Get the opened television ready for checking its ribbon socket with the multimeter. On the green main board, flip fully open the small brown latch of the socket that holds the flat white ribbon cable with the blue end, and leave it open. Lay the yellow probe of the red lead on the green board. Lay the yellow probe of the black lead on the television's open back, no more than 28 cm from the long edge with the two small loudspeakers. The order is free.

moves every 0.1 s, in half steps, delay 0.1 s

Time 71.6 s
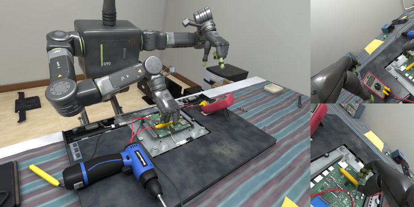C531 R522604386499600500567500425023t515527624i524565626m506565626r490541560l478540554e436575371 L567556427511597476461526588069t515512623i515399625m506457574r490460566l479461560e575551528

R497476499t500499500i499502500m500502500r500498504l501499504
R496478500i499502500m500502500l501499504
R496480502500498500500t500499500i500502500m500502500
R496480502i500502500m500502500r500501502
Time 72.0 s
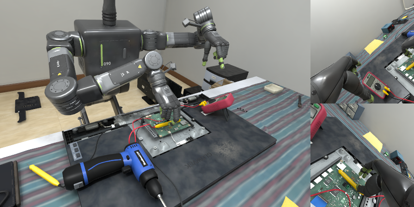C531 R521600386499600500567500425026t514526624i523567626m506567626r490539564l479539558e436573371 L567556427511597476461526588069t515512623i515399625m506457574r490460566l479461560e575551528

R496482500499498498500t501498500
R496486500
R496492500
hold
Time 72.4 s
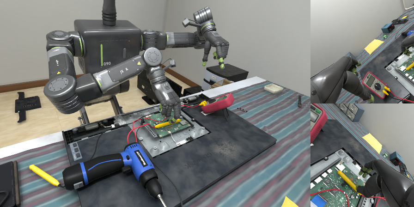C531 R521597386500600499568500426030t515524624i524569626m506569626r490540566l479539559e436571370 L567556427511597476461526588069t515512623i515399625m506457574r490460566l479461560e575551528

hold
R490486498500496500500
R485472497500494500500e488480490
R480460497500492500500
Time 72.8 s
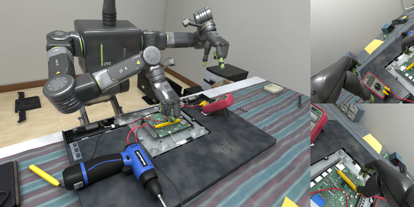C531 R520595386500600499569500427030t515524624i524569626m506569626r490540566l479539559e436571370 L567556427510597476461526588069t515512623i515399625m506457574r490460566l479461560e575551528

R478456496500490500500
R472456494500488500500
R471458492500488500500
R469466491500486500500
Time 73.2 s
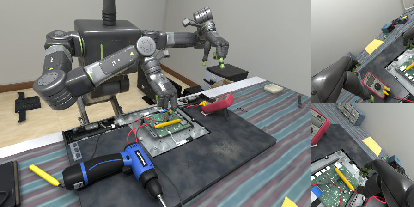C531 R516587385500600499574500433030t515524624i524569626m506569626r490540566l479539559e432566368 L567556427511597476461526588069t515512623i515399625m506457574r490460566l479461560e575551528

R466476491500484500500
R465484489500482500500
R463486485502480499500
R460486484502480499500
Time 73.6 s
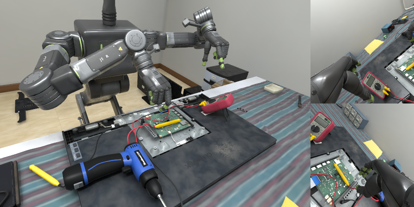C531 R509582383500600499582499442030t515524624i524569626m506569626r490540566l479539559e425565365 L567556427511597476461526588069t515512623i515399625m506457574r490460566l479461560e575551528

R458486484500478500500
R452484482500476500500
R448484477500474500500i500501500m500501500
R444486475500472500500
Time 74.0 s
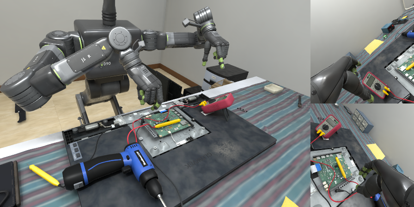C531 R500580379500600499590499456030t515524624i524569626m506569626r490540566l479539559e414566363 L567556427510597476461526588069t515512623i515399625m506457574r490460566l479461560e575551528

R442488474501472502500
R442488476501470502500
R442488476500470500500
R443490473500470500500
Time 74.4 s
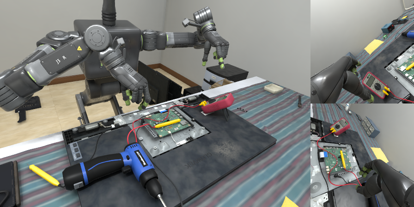C531 R488577373500600499597500477031t515524624i524570626m506570626r490540566l479539559e400566362 L567556427511597476461526588069t515512623i515399625m506457574r490460566l479461560e575551528

R444492470500470500500
R445496468502470499500
R447500467502470499500
R449502466500470500500
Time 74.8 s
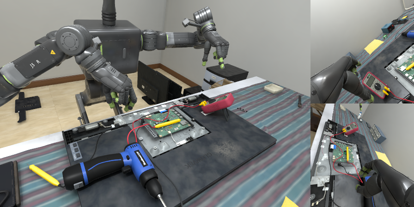C531 R477576367500600500600500498031t515524624i524570626m506570626r490540566l479539559e388567364 L567556427511597476461526588069t515512623i515399625m506457574r490460566l479461560e575551528

R450502465498468501500
R450500465500468500500
R448502464501468502500e474498507
R446504465500468500500e476496506
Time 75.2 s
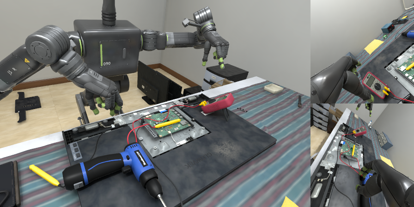C531 R467577359501600500598499521031t515524624i524570626m506570626r490540566l479539559e381569366 L567556427511597476461526588069t515512623i515399625m506457574r490460566l479461560e575551528

R448506464500468500500e482498505
R449506466500468500500
R449506466498470501500
R451508467498470501500
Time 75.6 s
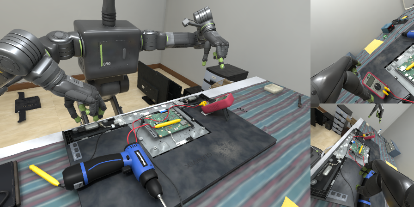C531 R456579351501600500590499543031t515524624i524570626m506570626r490540566l479539559e376568367 L566556427511597476461526588069t515512623i515399625m506457574r490460566l479461560e575551528

R454512467500470500500
R455512469501472502500
R456512471501472502500
R459512474498474501500
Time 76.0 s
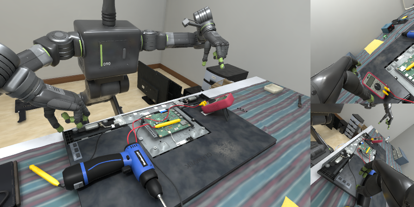C531 R446581344501600500579499561031t515524624i524570626m506570626r490540566l479539559e376568367 L566556427511597476461526588069t515512623i515399625m506457574r490460566l479461560e575551528

R463514476498474501500e499488498
R464514478498476501500e496480497
R467512479500478500500e496478497
R472514481500480500500e499480498
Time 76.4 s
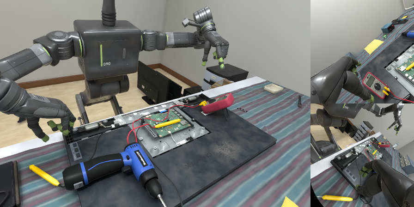C531 R439585338501600500567500575031t515524624i524570626m506570626r490540566l479539559e376566367 L566556427511597476461526588069t515512623i515399625m506457574r490460566l479461560e575551528

R475516482500482500500e499482498
R479520481500484500500e503484496
R482530482499484503500e506486495
R487538484498486501500e505494497
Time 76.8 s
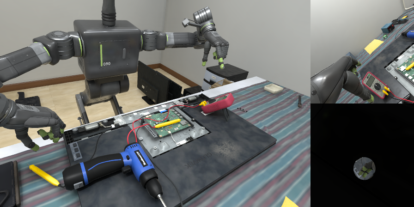C531 R434589334501600500557499582031t515524624i524570626m506570626r490540566l479539559e375563367 L566556427511597476461526588069t515512623i515399625m506457574r490460566l479461560e575551528

R490544485500488500500e508504498
R491548487500488500500
R489548488500490500500
R489542488498492501500
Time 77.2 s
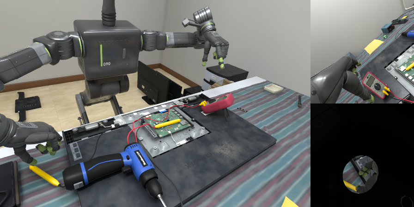C531 R432599331501600500548499587031t515524624i524570626m506570626r490540566l479539559e377563366 L566556427511597476461526588069t515512623i515399625m506457574r490460566l479461560e575551528

R489534492498492501500
R494518497
hold
hold
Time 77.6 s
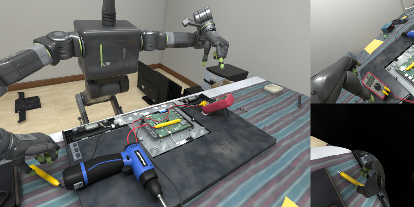C531 R430605329500600500545500589031t515524624i524570626m506570626r490540566l479539559e378565366 L566556427511597476461526588069t515512623i515399625m506457574r490460566l479461560e575551528

R499498503
hold
R500502500
R501506502
R504512503i500499500m500499500
R501516502
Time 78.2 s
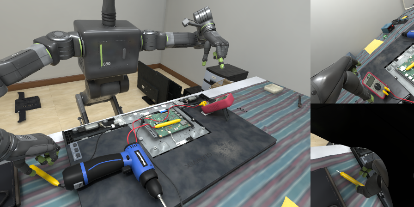C531 R430606329500600500545500589031t515524624i524570626m506570626r490540566l479539559e379566366 L566556427511597476461526588069t515512623i515399625m506457574r490460566l479461560e575551528

R501520502t500501500
R501520502
R501520502
R499520503
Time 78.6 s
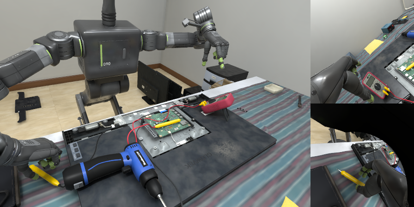C531 R431610329500600500545500589029t515525624i524569626m506569626r490540566l479539559e379567366 L566556427511597476461526588069t515512623i515399625m506457574r490460566l479461560e575551528

R499518503
R498514501
R498510501
hold
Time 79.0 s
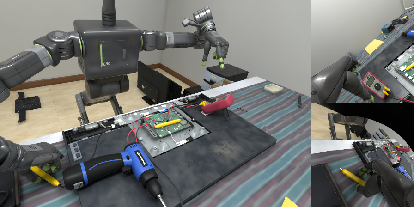C531 R431614329500600500545500589029t515525624i524569626m506569626r490540566l479539559e379569366 L566556427511597476461526588069t515512623i515399625m506457574r490460566l479461560e575551528

hold
Rt500503500i500496500m500496500
Rt500505500i500494500m500494500
Ri500494500m500494500
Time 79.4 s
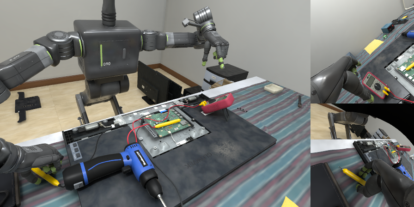C531 R431615329500600500545500589028t515526624i524568626m506568626r490540566l479539559e379569367 L566556427511597476461526588069t515512623i515399625m506457574r490460566l479461560e575551528

Rt499504500i500494500m500494500
Rt499504500i500494500m500494500
Rt500504500i500494500m500494500
Rt500505500i500493499m500494499
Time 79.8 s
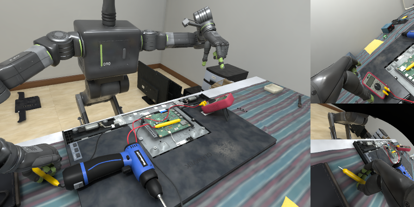C531 R431615329500600500545500589014t515531624i524560626m506560626r490540566l479539559e379569367 L566556427511597476461526588069t515512623i515399625m506457574r490460566l479461560e575551528

Rt500501500i500498499m500498499
Rt501507498i499497499m500497498
Rt501513495i499495498m500495497r500500497l500501498
Rt502516495i499493498m500494497l501500497
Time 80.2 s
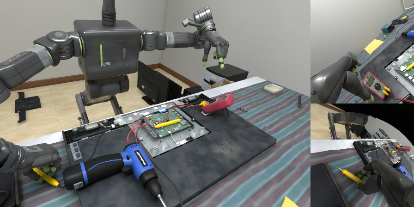C531 R431615329500600500545500589011t515532625i524557626m506557626r490540566l479539559e379569367 L566556427511597476461526588069t515512623i515399625m506457574r490460566l479461560e575551528

Ri499493497r500500497l501500497
Ri498492497m499493497r500500497l501500498
Rr500500497l500500498
Rr500500497l500500498
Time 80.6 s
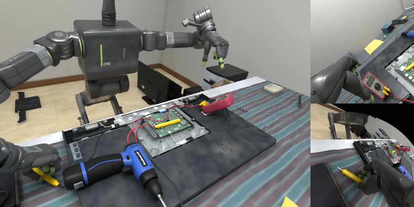C531 R431615329500600500545500589009t515533624i524557625m506557625r490540562l479539556e379569366 L566556427511597476461526588069t515512623i515399625m506457574r490460566l479461560e575551528

hold
Rr500501497l500501498
hold
R501498502
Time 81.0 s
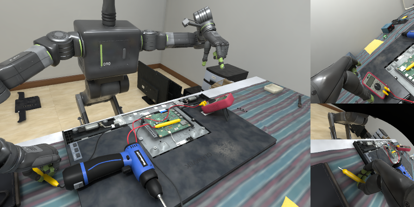C531 R431615329500600500545500589009t515533624i524557625m506557625r490540558l479540553e379569367 L566556427511597476461526588069t515512623i515399625m506457574r490460566l479461560e575551528

Rm500493497r499501499l500501499
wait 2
R496492505t501515495r500501499l500501499
R494486510
R491480514500502500500
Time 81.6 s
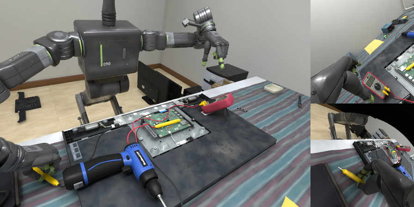C531 R431614329500600500545500589009t515533624i524557625m506557625r490542556l478541551e379569367 L566556427511597476461526588069t515512623i515399625m506457574r490460566l479461560e575551528

R490478516
R489478514500502500500
R490480516
R491478518502504499500
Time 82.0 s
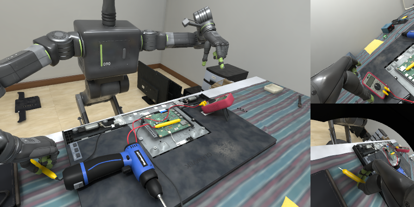C531 R429610332500600500546500589009t515533624i524557625m506557625r490542556l478542551e375568368 L566556427511597476461526588069t515512623i515399625m506457574r490460566l479461560e575551528

R490474521e475486508
R492472520500504500500
R494474519500504500500
R499476516500504500500
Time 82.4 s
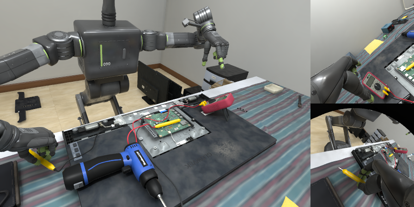C531 R427606336500600500548500588009t515533624i524557625m506557625r490542556l478542551e370566369 L566556427511597476461526588069t515512623i515399625m506457574r490460566l479461560e575551528

R504476516500506500500
R508476516
R508478516500506500500
R510478515
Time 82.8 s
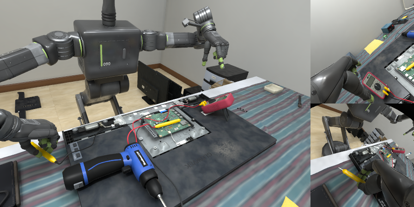C531 R428601339500600500551500586009t515533624i524557625m506557625r490542556l478542551e367565370 L566556427511597476461526588069t515512623i515399625m506457574r490460566l479461560e575551528

R512480514502506499500
R514484513
R513486511499504498500
R508490507
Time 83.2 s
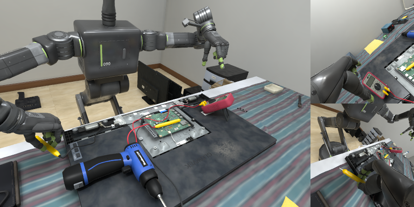C531 R431598342500600501554499584009t515533624i524557625m506557625r490542556l478542551e367564370 L566556427511597476461526588069t515512623i515399625m506457574r490460566l479461560e575551527

hold
hold
hold
R510498506500502500500
R521496514500504500500
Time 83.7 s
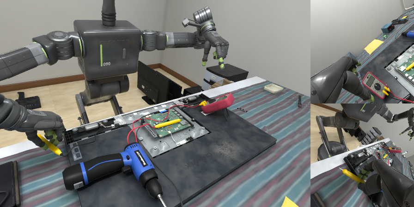C531 R432597342501600500555500584009t515533624i524557625m506557625r490542556l478542551e367564370 L566556427511597476461526588069t515512623i515399625m506457574r490460566l479461560e575551527

R528498519500504500500
R532498522500506500500
R534498523500506500500
R537498524500506500500
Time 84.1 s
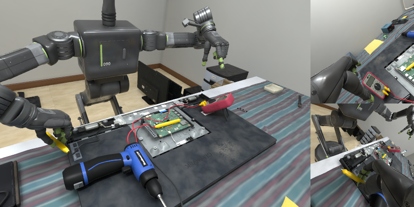C531 R437597345501600500558500582009t515533624i524557625m506557625r490542556l478542551e368565370 L566556427511597476461526588069t515512623i515399625m506457574r490460566l479461560e575551527

R540500525500506500500
R539502523500506500500
R537502524499508498500e511496494
R534504523499508498500e509498495
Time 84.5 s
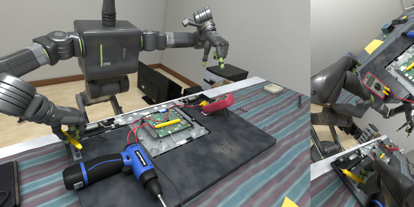C531 R445597350500600500561500579009t515533624i524557625m506557625r490542556l478542551e371566369 L566556427511597476461526588069t515512623i515399625m506457574r490460566l479461560e575551527

R532510519500506500500
R532518517500504500500
R529522517499504498500
R524524517499506498500
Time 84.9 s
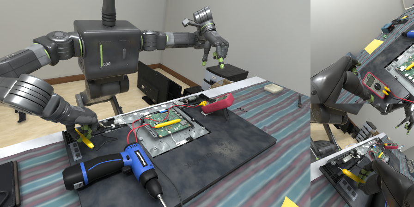C531 R453600354500600500565500576009t515533624i524557625m506557625r490542556l478542551e374567368 L566556427511597476461526588069t515512623i515399625m506457574r490460566l479461560e575551527

R522520516
R518514513500502500500
R511508508
hold
